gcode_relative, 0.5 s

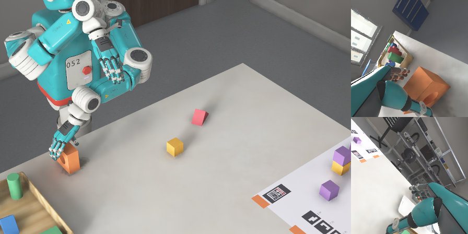R 417 -83 350, 14 2 -99, 98 -14 13, 63, tips 10 -8 81, 14 69 82, 3 70 83, -8 70 80, -19 69 68. L 283 -178 64, 0 0 -100, -2 100 0, 63, tips 10 8 81, 14 -69 82, 3 -70 83, -8 -70 80, -19 -69 68. Camera 1430 -701 1143, -61 49 -62, 62 79 1

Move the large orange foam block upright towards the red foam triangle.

T2 G91 G1 X-1.9 Y1.0 Z1.2 A0.0 B0.0 C0.0 S58.2
T2 M100 (thumb) 0.0 -7.4 1.0
T2 M100 (index) 0.0 7.5 1.0
T2 M100 (middle) 0.0 8.0 0.0
T2 M100 (ring) 0.0 8.0 0.0
T2 M100 (little) 0.0 5.5 2.5
